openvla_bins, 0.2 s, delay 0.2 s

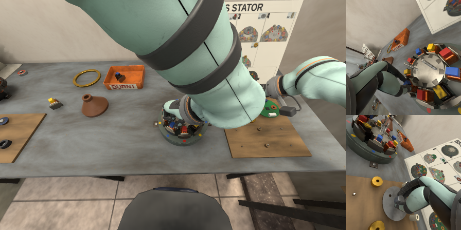R 247 -36 438, 2 54 84, -72 -58 38, 12, tips 13 27 104, 20 51 105, 5 52 105. L 0 26 351, -8 63 77, 77 53 -35, 1, tips 13 -30 104, 13 -50 105, 6 -38 53. Base. Head 3 41. Camera 1230, -2 -54 -84

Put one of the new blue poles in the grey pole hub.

128 128 128 128 128 128 0 128 128 128 128 128 128 128 128 128 128 129 131 128 128 128 0 128 128 128 128 128 128 128 128 128 128 128 128 128 128
